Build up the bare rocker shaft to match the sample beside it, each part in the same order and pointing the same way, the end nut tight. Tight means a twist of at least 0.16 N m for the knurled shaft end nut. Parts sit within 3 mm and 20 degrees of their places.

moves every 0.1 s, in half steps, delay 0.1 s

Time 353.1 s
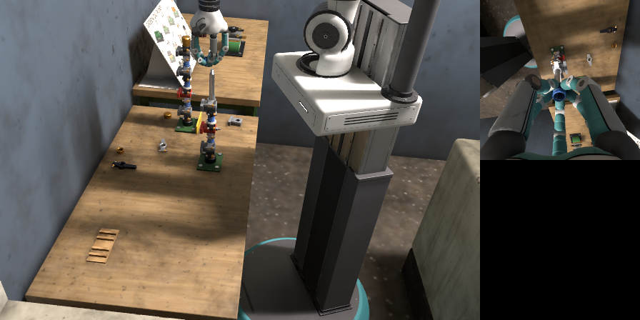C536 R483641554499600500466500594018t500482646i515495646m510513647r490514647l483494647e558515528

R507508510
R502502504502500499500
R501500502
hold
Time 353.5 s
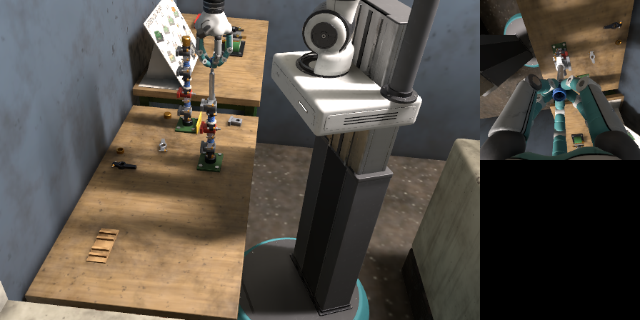C536 R485643556500600500467500594018t500482646i516495647m510513647r490514646l483494647e558515529

hold
hold
hold
R499500503
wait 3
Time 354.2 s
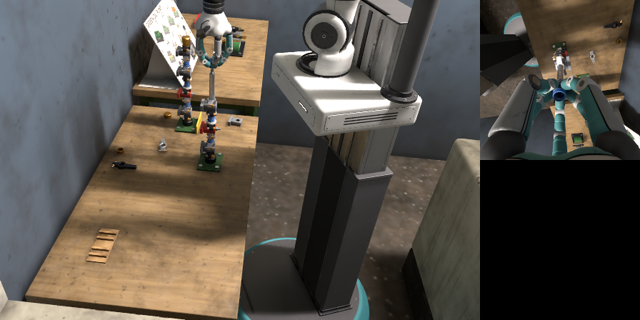C536 R485643557500600500467500594018t500482646i516495647m510513647r490514646l483494647e558515529

R501506502i492503496m494493495r506495496l510502495
R499514503r505495496l509502495
R499518503t500504498i493502497m494494496r505495497l508502496
R501518502
R502520499m495494496r505496497
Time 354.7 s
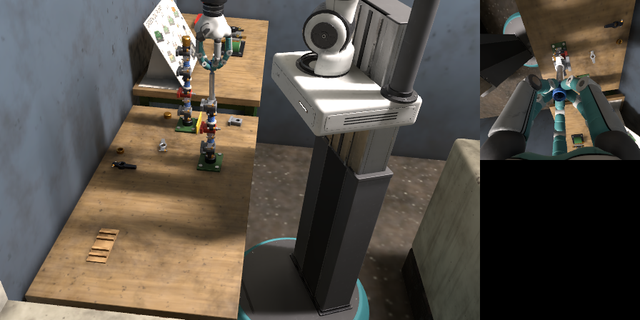C536 R485646557500600500467500594018t500482646i516495647m510513647r490514646l483494647e555515530

R502522499i494502497
R503530501
R503542501r504496497
R503554501
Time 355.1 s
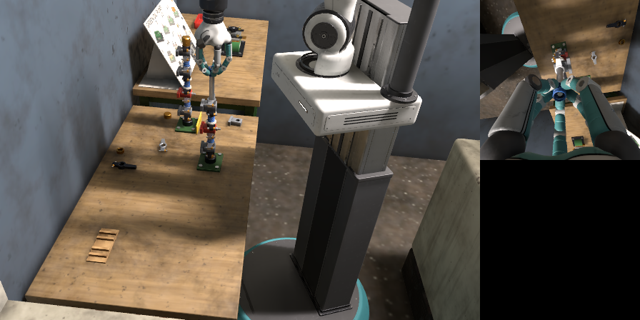C536 R485651557500600500467500594018t500482646i516495647m510513647r490514646l483494647e551515531

R503562501
R503560501
R503550501
R504536503
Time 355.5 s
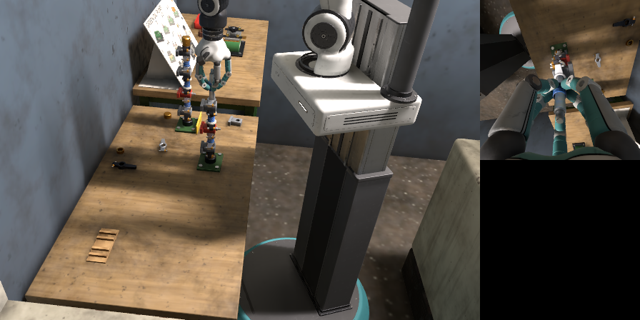C536 R485664557500600500467500594018t500482646i516495647m510514647r490514646l483494647e539518536

R501524502t500503498i495502497m496496497r503497498l505501497
Rt500501499i498501499m499499499r501499499l502500499
Rt500499500i501500500m500501500r500501500l499500500
Rr500501500
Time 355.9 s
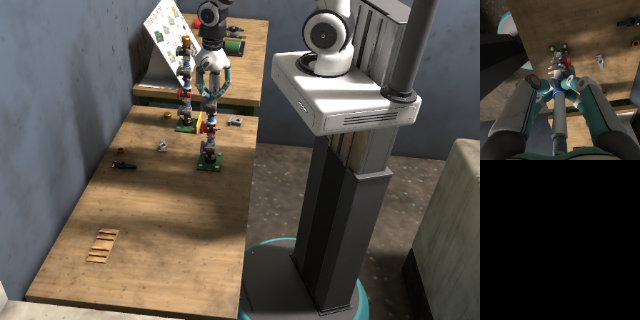C536 R485670557500600500467500594019t500482646i516495647m510514647r490515646l483494647e534519538

Rt500499500i501500500m500501500r500501500l499500500
Rt500499500i501500500m501501500r499501500
R501500502t500497500i503499500m502502500r498502500l497499500
Rt500494500i507498500m504506500r496505500l494498500
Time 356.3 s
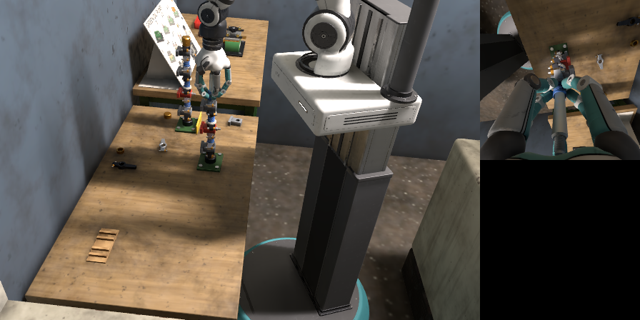C536 R485670557500600500467500594022t500480646i518494647m511515647r489516646l481494647e534519538

Rt500492500i508497499m505507499r495506500l492498500
Rt500495500l494498500
R502494499
R502484499
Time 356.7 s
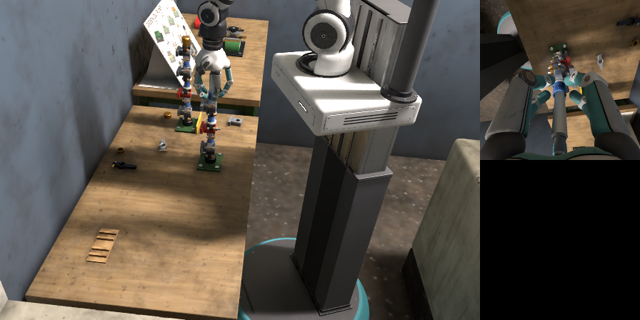C536 R485670557500600500467500594037t500473646i525492646m516521646r485521646l475492647e534519538

R502470499
R503456501
R499440503500502500500t500496500i504499500m502503500r497503500l497499500
R495422503t500493500i507498500m504506500r495506500l493498500
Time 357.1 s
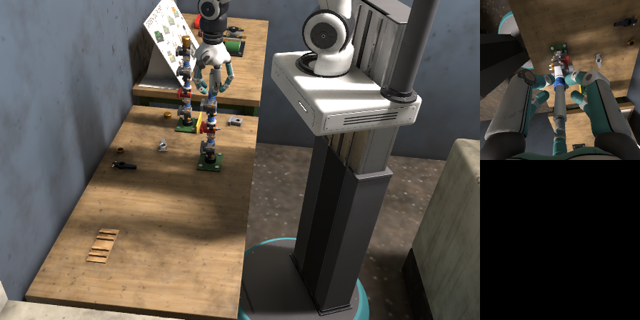C536 R485664557500600500467500594039t500473646i526491646m517523646r484522646l473491647e540517536

R481414507500504500500t500492500i508498500m505507500r495507500l492498500
R461414515500506500500m503505500
R437444525499506498500l497499500
R418496533499508498500
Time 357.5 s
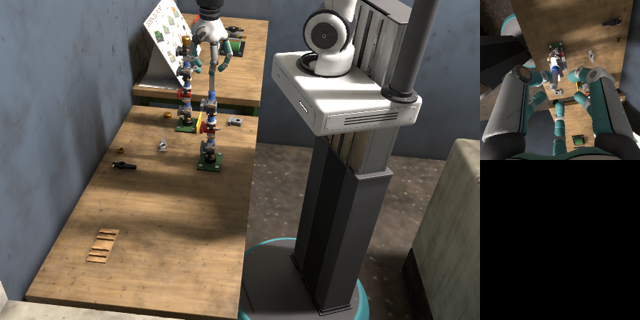C536 R481646559499600500470499595055t500464646i534489646m521529646r479529646l466489647e551515531

R413544537500508500500
R422570535500508500500
R432582530500508500500
R441592525501508502500
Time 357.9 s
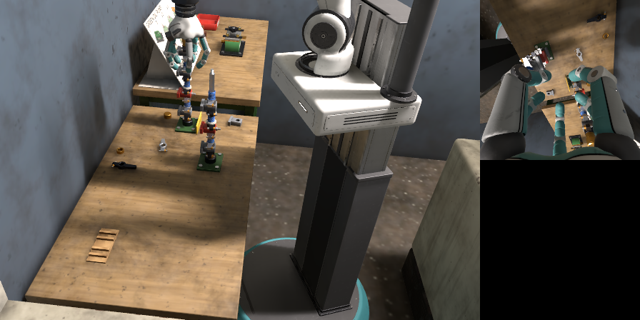C536 R463652566501600500475500597057t500464646i535489646m521530646r478530646l465489647e533520539

R448598522501508502500
R453604517501508502500
R456608515502510504500
R463610512500508504500
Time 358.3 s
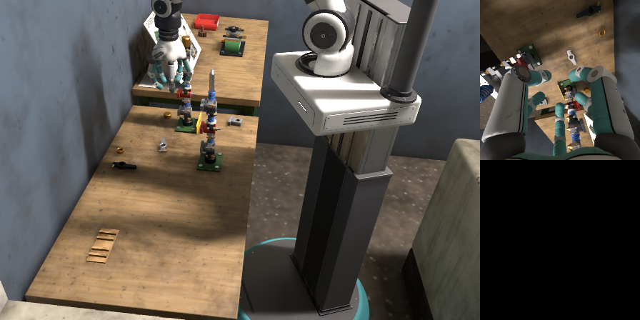C536 R451673571501600500482500598057t500464646i535489646m521530646r478530646l465489647e511532547

R473610509499508503500
R479612508501508502500
R488606506501508502500
R496598504501508502500
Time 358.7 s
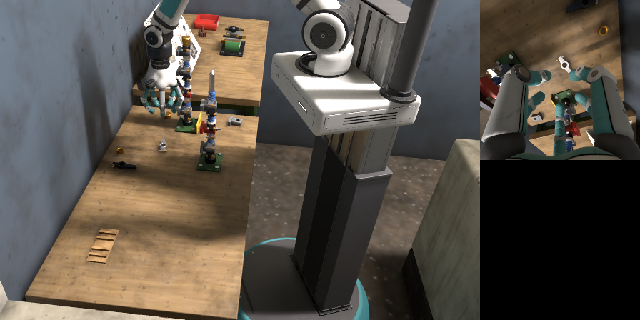C536 R444697573501600500488501599057t500464646i535489646m521530646r478530646l465489647e495549553

R499580503501506502500
R502560499501504502500
R501536497
R501516497
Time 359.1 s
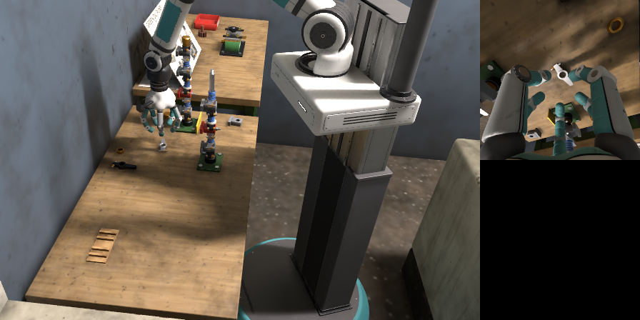C536 R443716574501600500493500600057t500464646i535489646m521530646r478530646l465489647e487563556

R500504500
R502500499
hold
hold
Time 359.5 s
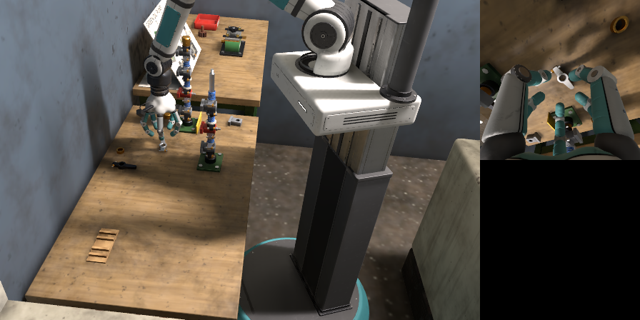C536 R442718574500600500493500600057t500464646i535489646m521530646r478530646l465489647e486565557

hold
hold
hold
R504498498
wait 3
R502518499
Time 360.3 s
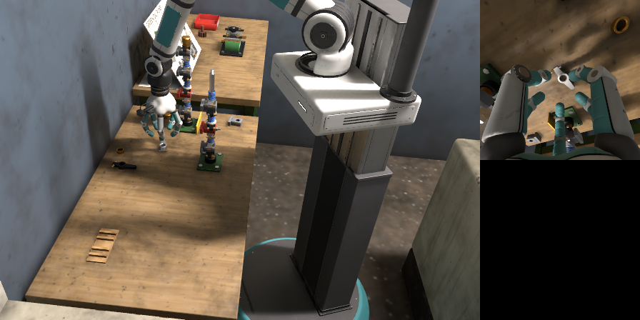C536 R443718573500600500493500600057t500464646i535489646m521530646r478530646l465489647e486565556

R502540499
R501550497
R501548497
R502542499
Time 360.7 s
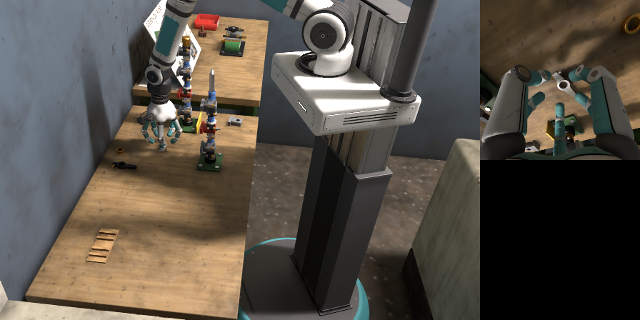C536 R442727573501600500493500600057t500464646i535489646m521530646r478530646l465489647e484571557

R501534502
R503524501
R502514499
hold
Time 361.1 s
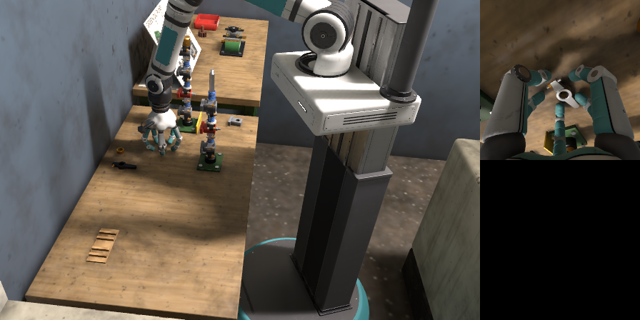C536 R442734573500600500493500600057t500464646i535489646m521530646r478530646l465489647e482578558

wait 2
Rt500503500i497501500m498497500r502497500l504501500
Rt500505500i496501500m498496500r503496500l505502500
Ri496501500m498496500l505502500
Rt500504500i496501500m497496500r503496500l505502500
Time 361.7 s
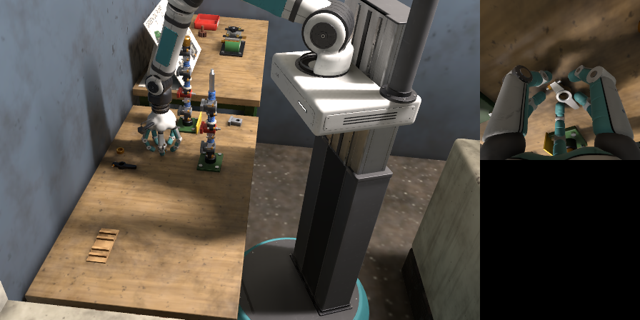C536 R442734573500600500493500600052t500466646i533490646m520528646r480528646l468490647e481578558

Rt500504500i496501500m497496500r503496500l505501500
Rt500504500i496501500r503496500l505501500
Rt500504500i496501500m497496500r503496500l505502500
Rt500499500i496501500m500501500r503496500l505502500
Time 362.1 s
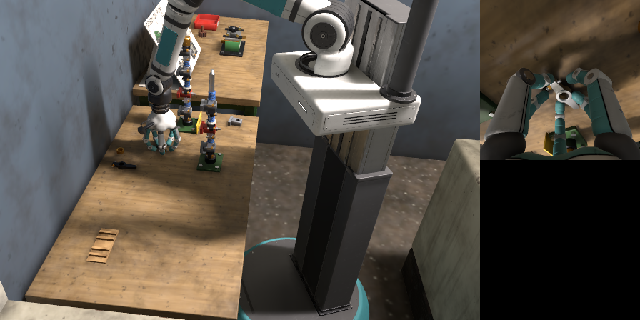C536 R442734573500600500493500600042t500471647i528491646m517524647r483523647l473491647e481578558

Rt500499500i496502500r500500499l505502500
R502500499i495502500m500500499r500500499l506502499
Ri495502500l506502500
Ri495501500l505501500
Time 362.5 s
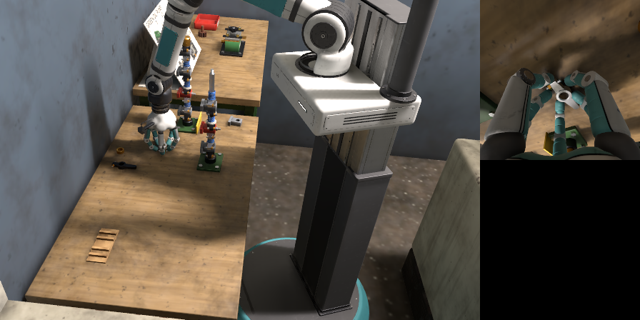C536 R442734573500600500493500600042t500470647i524493647m518524647r484523647l479494647e481579558

Ri495501500l505501500
Ri495501500l506502500
Ri495502500l505502500
Ri495502499l506502499
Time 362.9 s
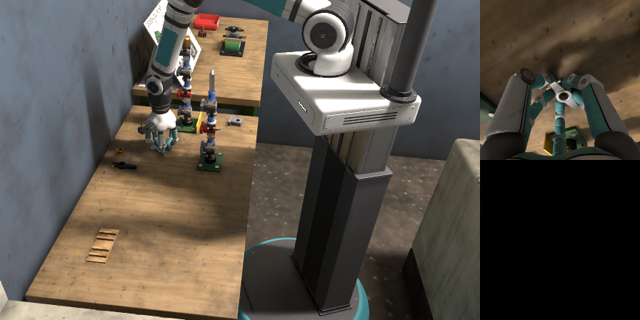C536 R442734573500600500493500600042t500470647i518494647m518524646r483523646l485495647e481579558

Rt500501499i499501499l502501499
Rt500505498i494502497m497496498r503495498l507502496
Rt500508497i489503494m493491496r506491496l512504493
Rt500510496i486504492m491488494r508489494l515505491
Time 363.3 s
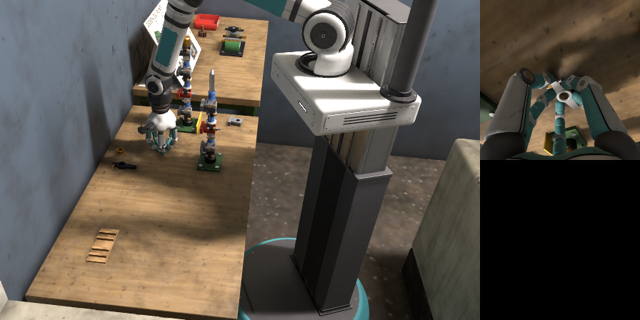C536 R442734573500600500493500600040t500472646i516495647m517524646r484522646l487496647e481579558

Ri486504492
R502492499t500508497i488503493m493491495r507492495l513503492
R502480499t500507497i489503494m493492496r506493496l512503493
R503458496i490503494l511503493
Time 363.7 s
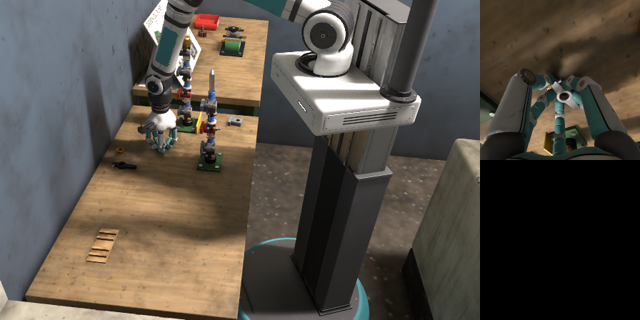C536 R442733573500600500493500600038t500473646i516495646m517523646r484521646l488497647e481578558

R505436493t500506498i490503495r506494497l511502494
R509416482500502500500m494493496l510502494
R512398467i490502495r506495497
R514388457500504500500m494493497l510502495
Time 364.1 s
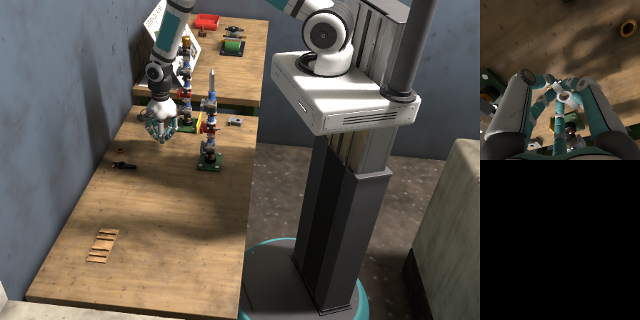C536 R443719570500600500494500600039t500473646i516495646m517523646r484521646l488496647e485567556

R517384453500504500500
R522386455500504500500r505494497
R527388455499504498500
R528392454499504498500
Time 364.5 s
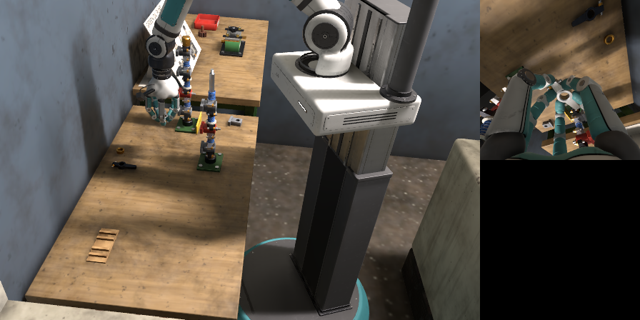C536 R447694560499600500497500600039t500473646i516495646m517523646r484521646l488496647e496546547

R531392455499504498500
R536392457499506498500
R543394460
R552396465500504500500
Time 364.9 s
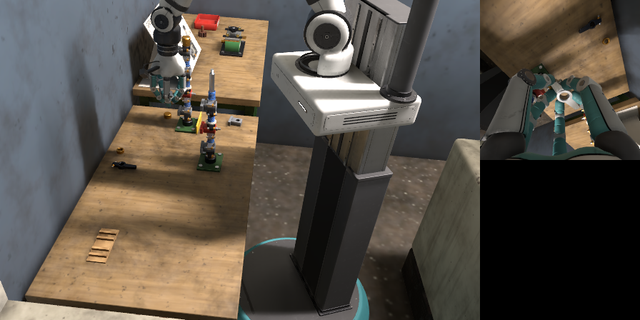C536 R454671551500600500500500600039t500473646i516495646m517523646r484521646l488496647e513529538

R557398471500504500500
R567404482499504498500
R577412497499504498500
R584432516499504498500i491502495m493493496r506495497
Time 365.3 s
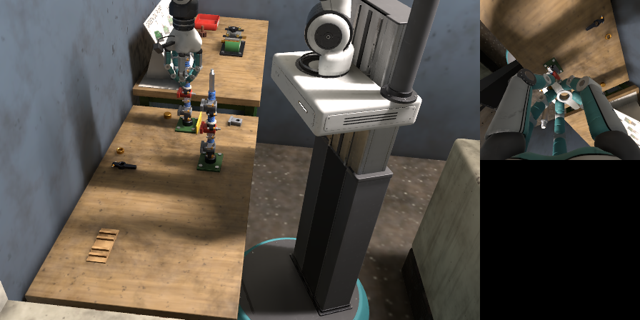C536 R468649545499600500503500600039t500473646i516495646m517523646r484521646l488496647e538518532

R585460531499504498500
R570488536499504498500
R547508535
R523514527501502497500
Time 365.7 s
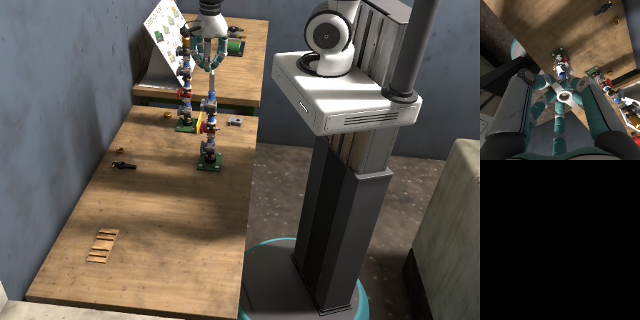C536 R484643551499600500506500600039t500473646i516495646m517523646r484521646l488496647e558515528

R508510516
hold
hold
hold
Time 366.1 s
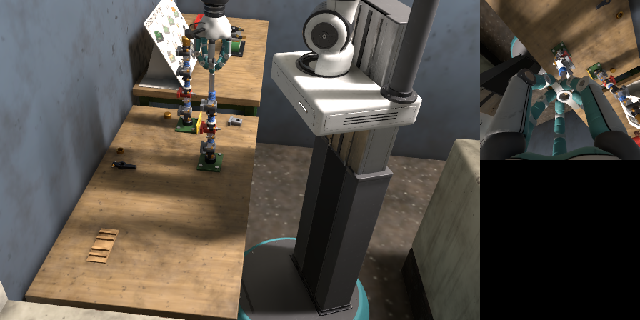C536 R486645554500600500506500600039t500473646i516495646m517523646r484521646l488496647e558515529

Rr506496497l509501495
hold
R499500503
hold
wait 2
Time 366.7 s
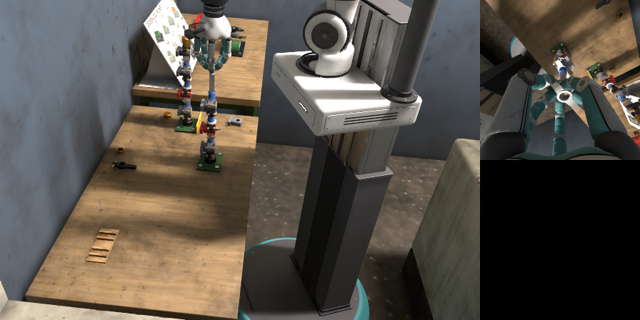C536 R486645554500600500506500600039t500473646i516495646m517523646r484521646l488496647e558515529

R501506502t500505498i492502496m494494497l508500496
R501514502r506497498
R501516502i493501496
R500516500m494495497r505497498l507500497
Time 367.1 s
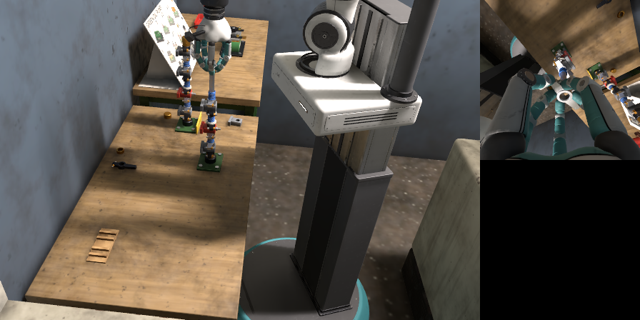C536 R486647554500600500506500600039t500473646i516495646m517523646r485522646l488496647e556515529

R500518500t500504498i493501497
R500520500
R500522500l507500496
R502528499
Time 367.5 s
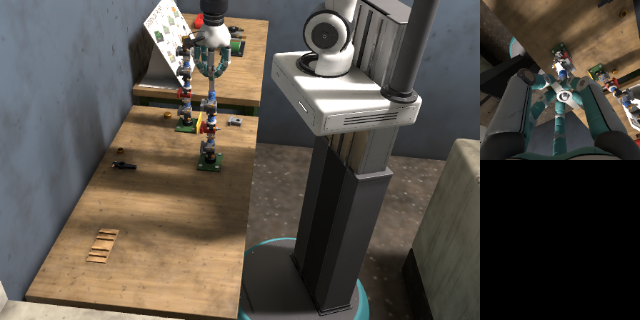C536 R486651554500600500506500600039t500472646i516495647m517523646r485522646l488496647e553515531

R503536501
R501542502
R501538502
R501530502
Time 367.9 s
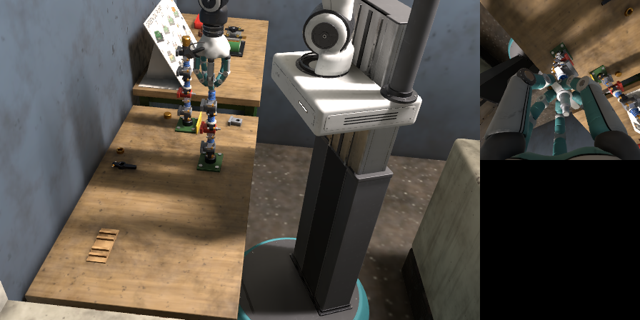C536 R486660554500600500506500600039t500472646i516495647m517523646r485522646l488496647e545516533

R502520499
R502514499t500503499i495501498m496496498r503498499l505500498
Rt500501499i498500499m499499499r501499499l502500499
R501498502t500499500i501500500m500501500r500501500l499500500
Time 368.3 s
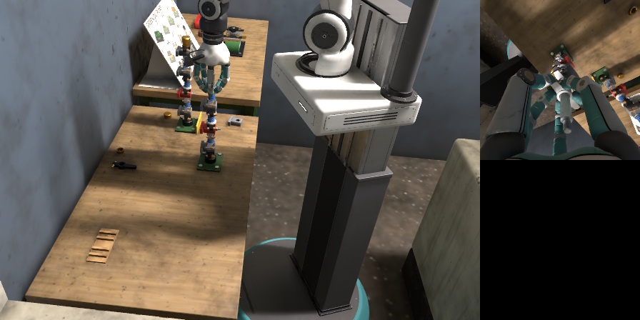C536 R486664554500600500506500600040t500472646i516495647m517523646r484522646l487496647e540517535

R503496501r500501500
R503500501t500499500i501500500m500501500r500501500
Rt500499500m501501500r499501500l499499500
Rt500497500i503499500m502502500r498502500l497499500
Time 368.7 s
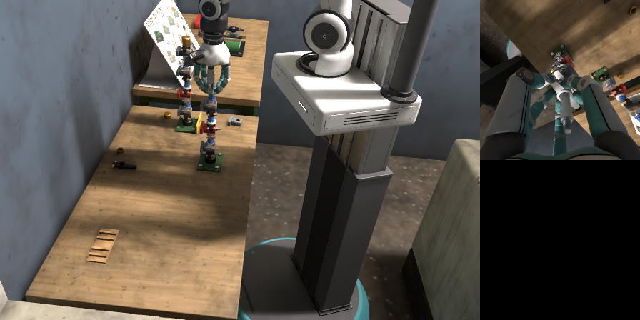C536 R486664554500600500506500600043t500470646i518495647m518525647r484523646l486496647e540517535

Rt500494500i508497500m504506500r496505500l492497500
Rt500491500i513495500m505507500r494507500l486495500
Ri514495500m503505500r496506500l485495500
Rt500497500m501502500r498503500l486495500
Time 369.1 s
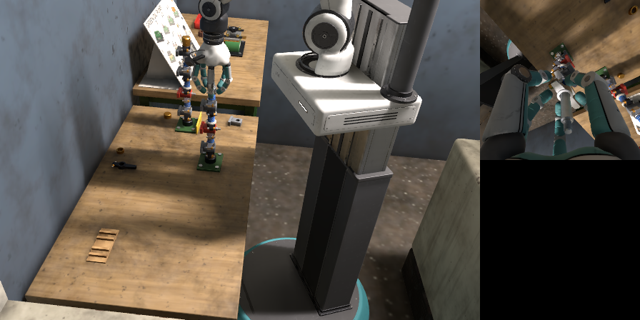C536 R486664554500600500506500600057t500463646i527491647m523530647r479528646l477492647e540517535

R500494500t500501500m499500500l491497500
R500484500t500502500m499499500
R503470501m499498500
R503454501
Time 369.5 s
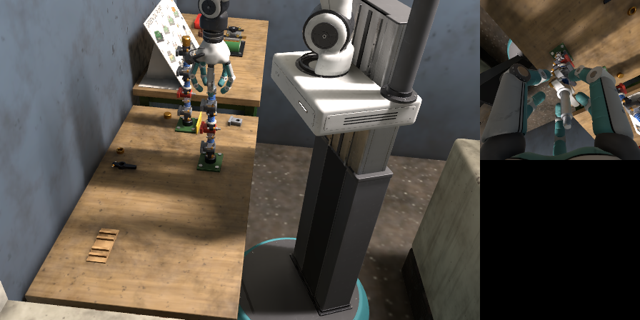C536 R486662554500600500506500600059t500463646i534489647m522531647r478530646l466489647e541517534

R504436507500498500500t500496500i504499499m502502500r498503500l496499500
R506418521t500494500i506498499m503505500r496505500l494498500
R515418546i506498500r497504500
R523438580499498498500
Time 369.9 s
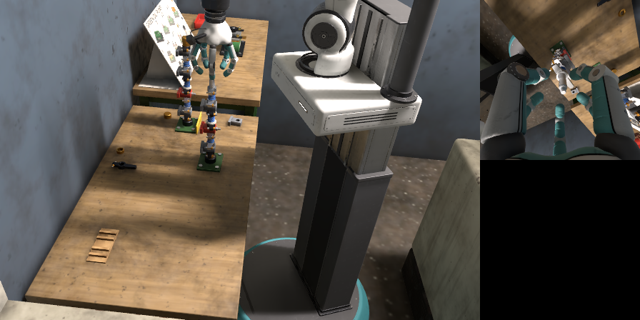C536 R487647557499600500505500600066t500458646i538488646m524533647r476533646l462487647e554515530

R529472606499496498500
R532512616500496500500l499500500
R530546613502496499500
R528570604502494499500
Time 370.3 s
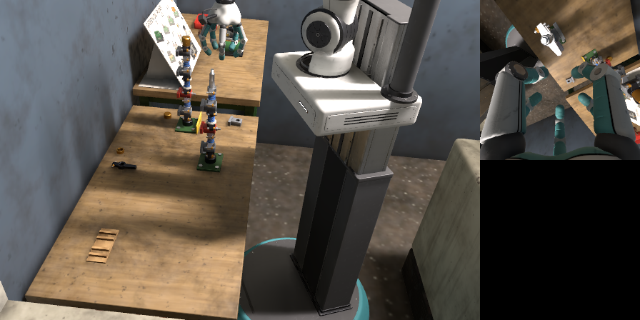C536 R493644579499600499503501600069t500457646i541487647m525535647r475534646l459487647e556515531

R526584595502494499500
R523592585502496499500
R523598576502496499500
R521604572502496499500
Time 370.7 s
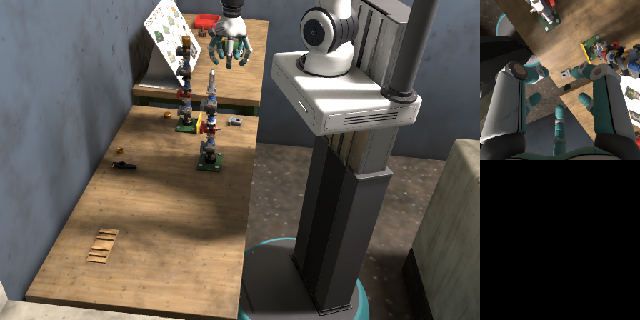C536 R498662599500600499499501600069t500457646i541487647m525535647r475534646l459487647e542519548

R519606569503496501500
R521608563503494501500
R522612556
R520618548502496499500
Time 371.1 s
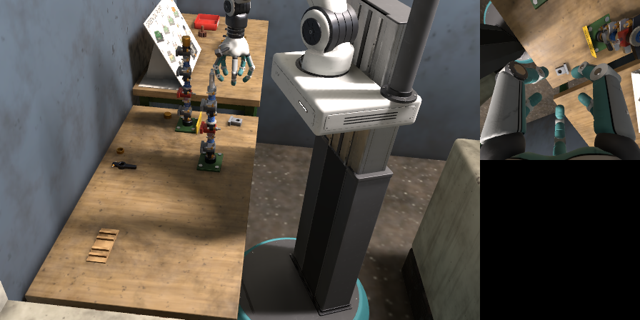C536 R503685614500600499496501600069t500457646i541487647m525535647r475534646l459487647e532531570

R517618538502494499500
R512612528
R506594517503496501500
R504570507
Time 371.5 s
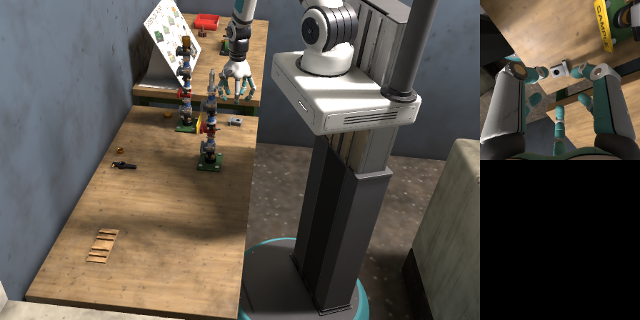C536 R505709622500600499493501600069t500457646i541487647m525535647r475534646l459487647e525550588

R501546502
R500524500
hold
R501500497
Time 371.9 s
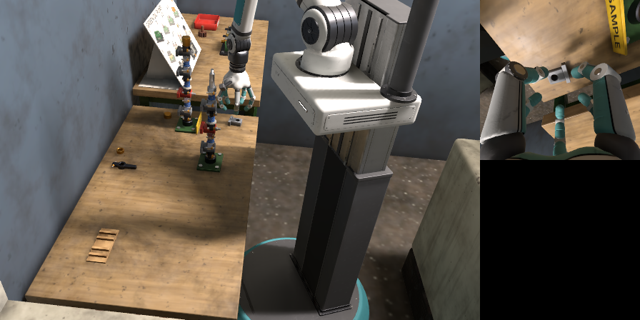C536 R505718623500600500492500600069t500457646i541487647m525535647r475534646l459487647e522559594

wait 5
R501498497
hold
R501498497
hold
hold
R501520497
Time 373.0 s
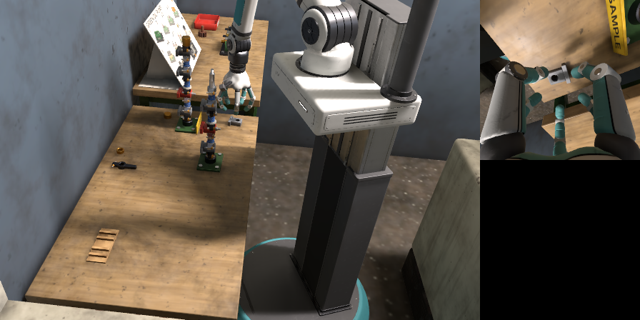C536 R505718622500600500492500600069t500457646i541487647m525535647r475534646l459487647e522559594

R498540496
R498550496
R501548497
R502542499
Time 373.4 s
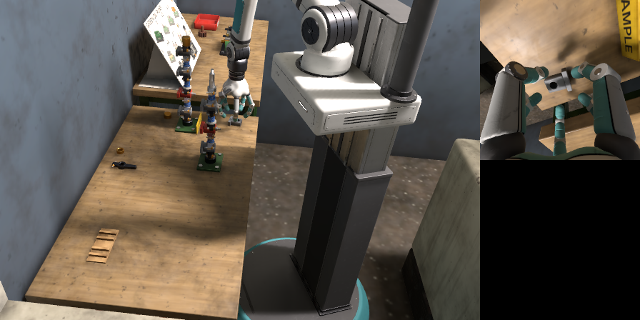C536 R505727622500600500492500600069t500457646i541487647m525535647r475534646l459487647e520565597

R502534499
R504522498
R502514499
hold
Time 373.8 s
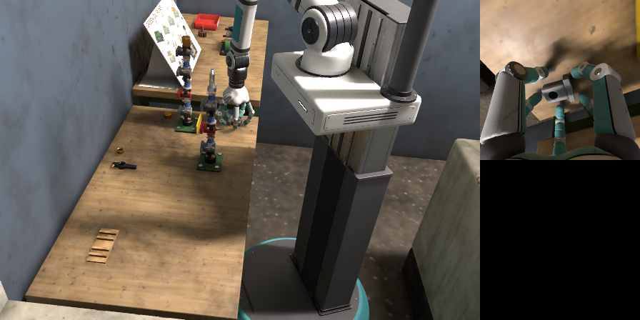C536 R506733622500600500492500600069t500457646i541487647m525535647r475534646l459487647e519572599

hold
hold
Rt500503500i496501500m498497500r502498500l504501500
Rt500504500i495501500m497496500r503496500l505502500
Rt500504500i495502500m497496500l505502500
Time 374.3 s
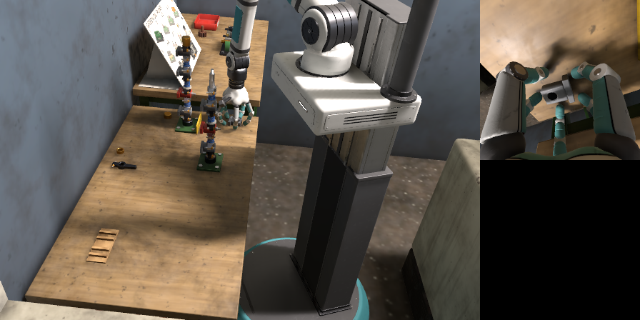C536 R505734622500600500492500600066t500459646i539487647m524534647r476534646l461487647e519573600

Rt500504500i495502500m497496500r502496500l505502500
Rt500504500i495502500m497496500r502496500l505501500
Rt500504500i495502500m497496500r503496500l505501500
Rt500504500i495501500m497496500r503497500l503501500
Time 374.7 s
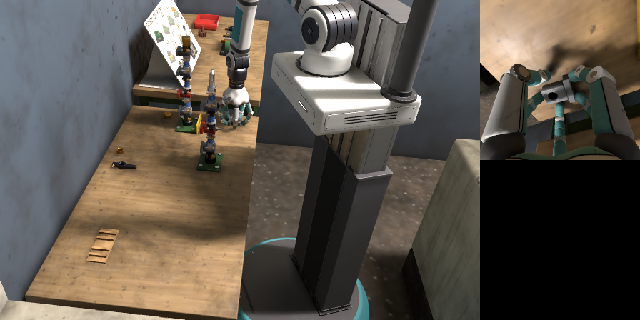C536 R505734622500600500492500600055t500464646i534489647m521529647r479529646l466489647e519573600

Rt500504501i499500500m500499500r503497501l501500500
Rt500504500r503496500l501500499
Rt500504500m500500499r503496500l501500499
Rt500505500i500500499r503495499
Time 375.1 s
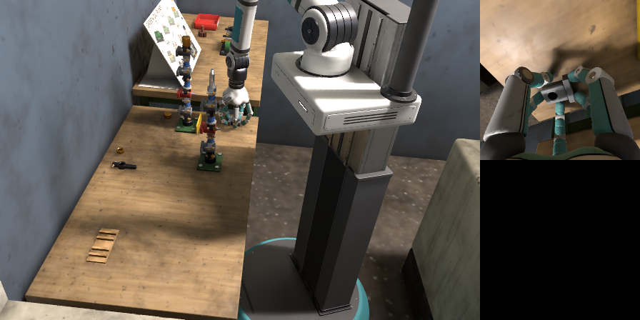C536 R505734622500600500492500600048t500469647i533490647m521528647r482525647l466489647e519573600

Rt500505500r503496500
Rt500505500r503496500
Rt500505500r503496500
Rt500505500r503496500
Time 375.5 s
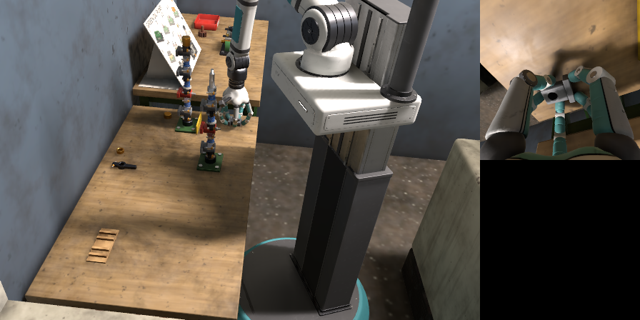C536 R505734622500600500492500600040t500475647i534490647m521528646r486520647l466489647e519573600

Rt500501500i499500500r501499500
Rt500504497i492502497m495494497r504494496l508503497
Rt500508495i486504495m491489495r508489493l515505495
Rt500512494i483505493m489486494r510486491l518506493
Rt500511495i485504494
